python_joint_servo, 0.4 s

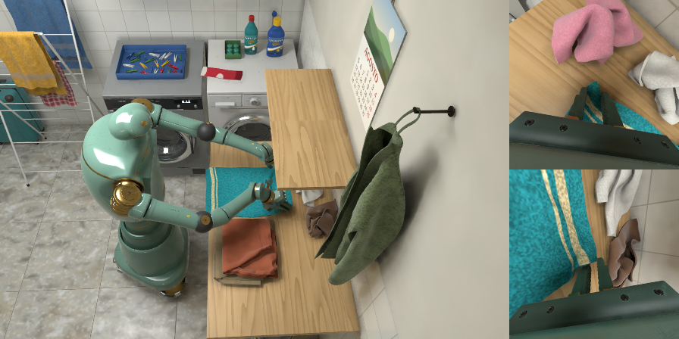R joints 73 12 -71 56 41 -64 -23, 747 -119 888, 74 -4 -67, 67 11 74, 13. L joints 79 -5 -56 22 45 -72 79, 746 138 871, 51 19 -84, 45 -89 8, 27. Torso joints 305. Base. Camera 482 -1067 2450, 6 60 -80, 100 -6 3
right.servo_j([1.276, 0.207, -1.243, 0.971, 0.710, -1.111, -0.407])
right.gripper.move(0.013)
left.servo_j([1.374, -0.089, -0.971, 0.382, 0.778, -1.254, 1.376])
left.gripper.move(0.027)
torso.move(0.305)
base.move(0.000, 0.000, 0.000)

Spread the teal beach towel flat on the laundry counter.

right.servo_j([1.279, 0.200, -1.236, 0.961, 0.712, -1.133, -0.387])
right.gripper.move(0.020)
left.servo_j([1.362, -0.066, -0.964, 0.445, 0.784, -1.300, 1.402])
left.gripper.move(0.040)
